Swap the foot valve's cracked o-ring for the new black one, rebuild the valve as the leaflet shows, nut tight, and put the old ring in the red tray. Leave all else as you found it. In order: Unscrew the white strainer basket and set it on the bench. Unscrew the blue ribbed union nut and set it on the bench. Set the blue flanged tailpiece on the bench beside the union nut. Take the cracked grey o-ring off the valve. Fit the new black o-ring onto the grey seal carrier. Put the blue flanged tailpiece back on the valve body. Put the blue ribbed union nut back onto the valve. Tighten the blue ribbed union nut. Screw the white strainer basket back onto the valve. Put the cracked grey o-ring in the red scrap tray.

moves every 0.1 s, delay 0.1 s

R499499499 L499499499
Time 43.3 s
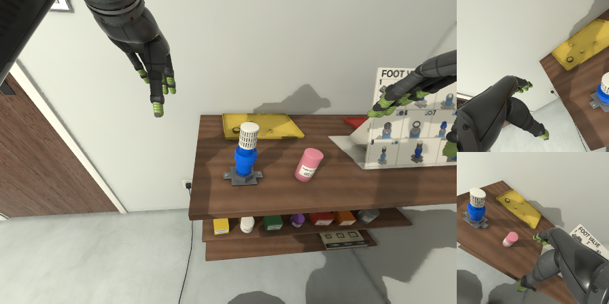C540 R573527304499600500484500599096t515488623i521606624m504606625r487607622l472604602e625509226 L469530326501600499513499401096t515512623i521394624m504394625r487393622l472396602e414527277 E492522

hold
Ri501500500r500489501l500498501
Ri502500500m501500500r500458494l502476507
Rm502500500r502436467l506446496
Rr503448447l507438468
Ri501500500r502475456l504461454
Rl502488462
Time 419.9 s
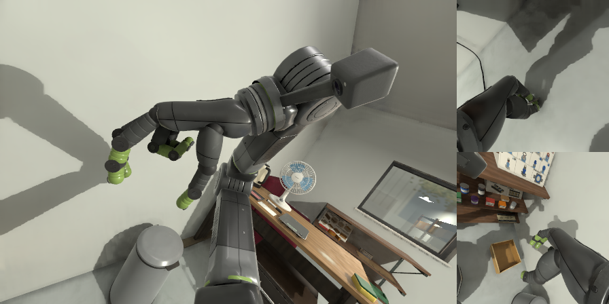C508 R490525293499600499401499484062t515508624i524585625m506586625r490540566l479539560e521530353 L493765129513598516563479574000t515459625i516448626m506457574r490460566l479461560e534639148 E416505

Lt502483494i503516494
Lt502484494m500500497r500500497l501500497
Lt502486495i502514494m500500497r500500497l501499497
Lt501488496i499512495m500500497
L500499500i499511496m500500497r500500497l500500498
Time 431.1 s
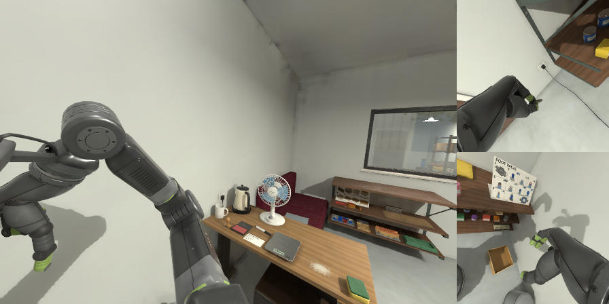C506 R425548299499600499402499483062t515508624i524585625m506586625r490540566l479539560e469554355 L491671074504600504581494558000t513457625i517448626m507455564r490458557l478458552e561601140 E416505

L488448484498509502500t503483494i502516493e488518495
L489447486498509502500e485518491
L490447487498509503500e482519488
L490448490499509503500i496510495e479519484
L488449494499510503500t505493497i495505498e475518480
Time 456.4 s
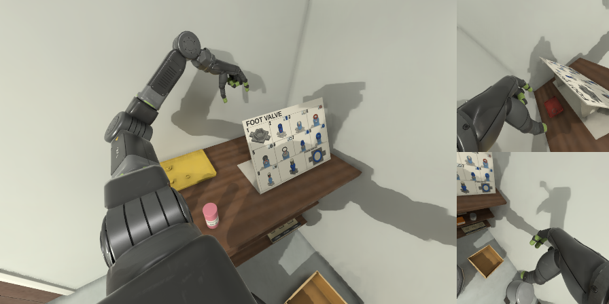C541 R604534224500600501563499578062t515508624i524585625m506586625r490540566l479539560e609540152 L506550397525596510412527461057t515502624i515403626m506456574r490460566l479461559e425555343 E555538

L513474477500499500500t500506500i500495500
L514476475t500503500i500498500
L516478474500499500500t500504499i500497499
L519480474
L520481473500499500500
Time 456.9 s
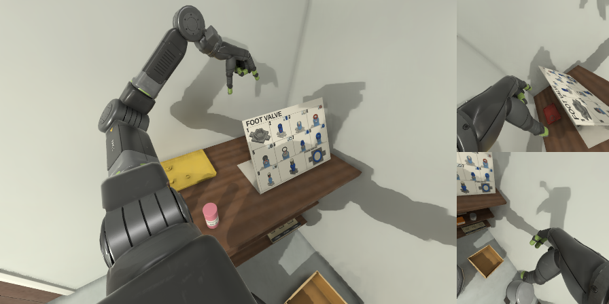C541 R604534224500600501563499578062t515508624i524585625m506586625r490540566l479539560e609540153 L513538385524596511412527460065t515509624i515400625m506456574r490460566l479461559e425546343 E555538

L519482473t500500501i500498499
L518484473500499500500t500501500i500496499
L518486473e505485500
L519489474500499499500
L519493476
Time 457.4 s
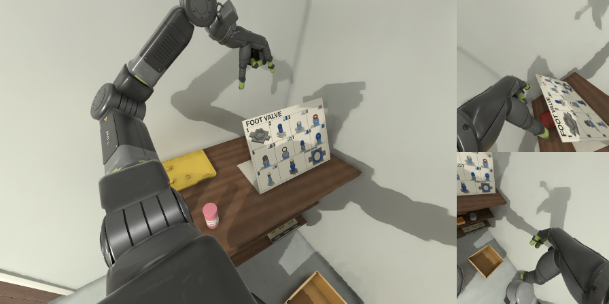C540 R605534224500600501563499578062t515508624i524585625m506586625r490540566l479539560e609541153 L523532372524596511413527458068t515510624i515397625m506456574r490460566l479461559e428537343 E555538

L519494478500499500500
L517495480
L512495486
L506497493
hold
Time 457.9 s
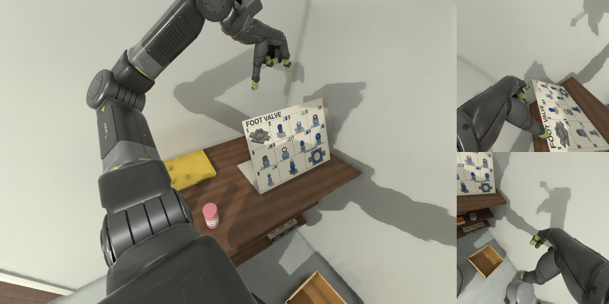C540 R605534224500600501563499578062t515508624i524585625m506586625r490540566l479539560e609541153 L529529364524596512414527457068t515510624i515397624m506456574r490460566l479461559e430530342 E555538

hold
hold
hold
hold
hold
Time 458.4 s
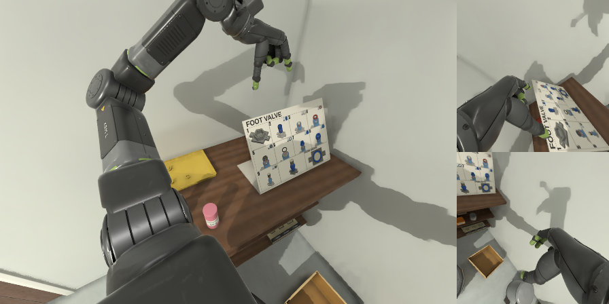C540 R605534224500600501563499578062t515508624i524585625m506586625r490540566l479539560e609541152 L529529364524596512413527458068t515510624i515397624m506456574r490460566l479461559e430530342 E555538

hold
hold
hold
L501500500
hold
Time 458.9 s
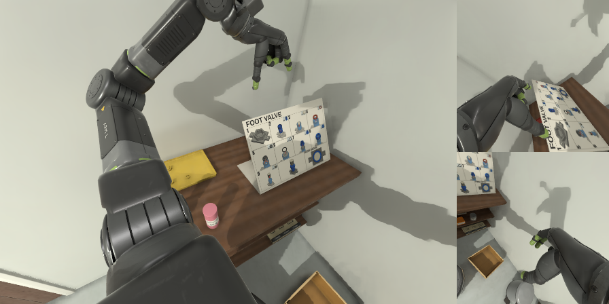C540 R605534224500600501563499578062t515508624i524585625m506586625r490540566l479539560e609541152 L529529364524596512414527458068t515510624i515397624m506456574r490460566l479461559e430530342 E555538

done
